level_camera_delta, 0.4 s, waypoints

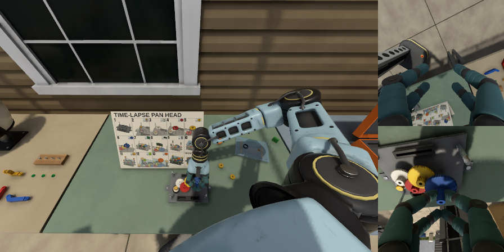R 34 588 196, -5 90 -43, 99 -1 -13, 8, tips 19 -12 131, 19 12 131, -19 6 129, -19 -6 129. L -500 304 -155, 0 100 0, -91 0 42, 40, tips 19 28 131, 19 -28 131, -19 -28 131, -19 27 131. Base. Head -30 48. Camera 676, 0 74 67, 100 0 0

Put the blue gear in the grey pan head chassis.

R500507501500500500492t499509496i501485493m500492497r500507497 L500500500500500500501t500500500i500500500m500500500r500501500 B500500500
